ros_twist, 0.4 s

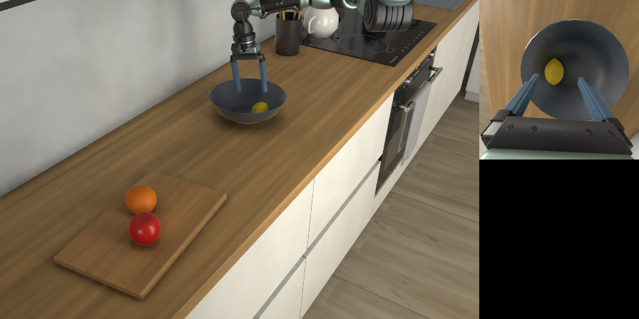R 474 -61 109, -20 4 -98, 97 17 -19, 80. Camera -312 1194 845, 46 -69 -56, -83 -55 0

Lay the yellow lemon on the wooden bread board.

twist: {linear: {x: -0.033, y: -0.023, z: -0.084}, angular: {x: 0.00, y: 0.00, z: 0.00}}
gripper: {position: 0.070}
